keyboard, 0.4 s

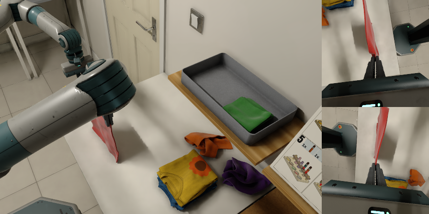R -203 853 724, 0 100 0, 84 0 54, 4. L -327 882 914, 13 97 -20, -86 0 -51, 5. Base. Camera 1115, 0 73 69, 100 0 0

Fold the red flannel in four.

R> d32 f29 w21 z2 L> d32 f29 w21 z2
